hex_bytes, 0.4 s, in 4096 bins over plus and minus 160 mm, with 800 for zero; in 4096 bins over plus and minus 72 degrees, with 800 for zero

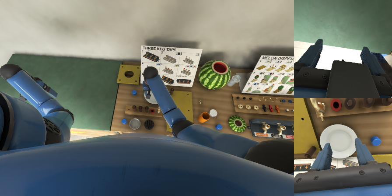R 27 795 389, 4 100 0, -100 4 -1, 56. L -601 717 344, 0 100 0, 100 0 -9, 94. Base. Camera 954, 0 91 41, 100 0 0

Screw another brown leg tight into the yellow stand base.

A18BC77D97FA7EC3B7687800800800800800800000800800800
